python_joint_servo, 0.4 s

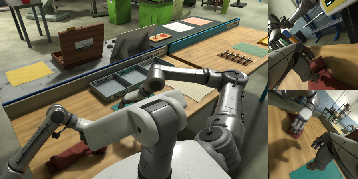R joints 64 72 -54 118 -93 58 -171, 512 -151 113, 0 0 -100, 61 79 0, 59, tips 12 13 134, 25 88 136, 7 88 135, -12 89 131. L joints 44 38 -32 118 102 -84 -41, 481 43 39, -9 -20 -98, 42 88 -22, 59, tips 12 -13 134, 25 -89 135, 7 -89 135, -11 -90 132. Torso joints 655. Base. Camera -125 123 755, 74 -34 -58, -43 -90 -1
right.servo_j([1.119, 1.254, -0.943, 2.059, -1.619, 1.010, -2.993])
right.gripper.move(0.059)
right.move_thumb(0.012, 0.013, 0.134)
right.move_index(0.025, 0.088, 0.136)
right.move_middle(0.007, 0.088, 0.135)
right.move_ring(-0.012, 0.089, 0.131)
left.servo_j([0.769, 0.663, -0.560, 2.068, 1.782, -1.466, -0.714])
left.gripper.move(0.059)
left.move_thumb(0.012, -0.013, 0.134)
left.move_index(0.025, -0.089, 0.135)
left.move_middle(0.007, -0.089, 0.135)
left.move_ring(-0.011, -0.090, 0.132)
torso.move(0.655)
base.move(0.000, 0.000, 0.000)

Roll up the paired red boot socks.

right.move_middle(0.006, 0.089, 0.135)
right.move_ring(-0.011, 0.089, 0.131)
left.servo_j([0.757, 0.659, -0.566, 2.063, 1.772, -1.460, -0.727])
left.move_index(0.024, -0.089, 0.135)
left.move_middle(0.007, -0.088, 0.135)
left.move_ring(-0.011, -0.090, 0.131)
